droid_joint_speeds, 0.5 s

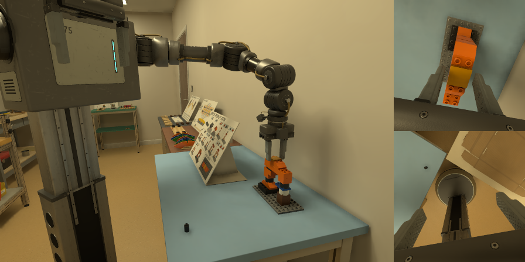R joints 141 21 -109 131 -58 36 -158, 363 -132 487, 0 0 -100, 0 -100 0, 110. L joints 87 39 -111 74 -67 3 -100, 578 387 160, 0 1 -100, 72 70 1, 44. Torso joints 927. Camera 739 -378 439, -53 81 -23, 84 54 -3

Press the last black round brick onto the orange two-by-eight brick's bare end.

[0.00, 0.00, 0.00, 0.00, 0.00, 0.00, 0.00, 0.00, 0.11, 0.02, 0.07, 0.26, -0.16, -0.02, 0.20, 0.67, 0.000]
